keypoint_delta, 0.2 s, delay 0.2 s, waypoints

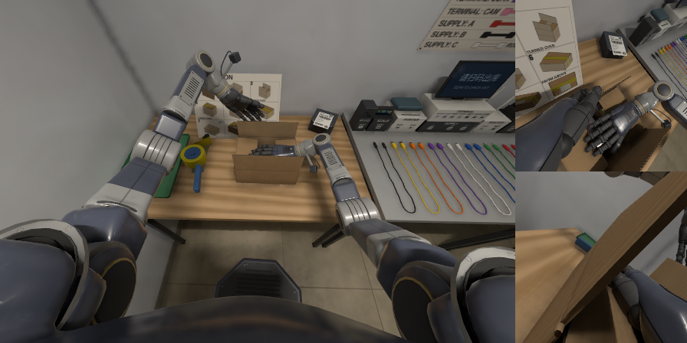R 57 629 450, -44 90 3, -90 -44 2, 29, tips 56 104 74, 27 143 97, 5 154 101, -18 145 98, -40 123 85. L -18 422 494, 46 55 -69, -42 -55 -72, 30, tips 55 -104 74, 26 -144 97, 4 -153 102, -18 -145 97, -40 -123 85. Base. Head 3 56. Camera 1434, 0 83 56, 100 0 0

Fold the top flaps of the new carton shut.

R502511498490496497499497499t500500500i500499501m499496504r500500499l500500499 L489514450480513500484511500t501499499m500499499r500500500l500501501 B500500500 E503497
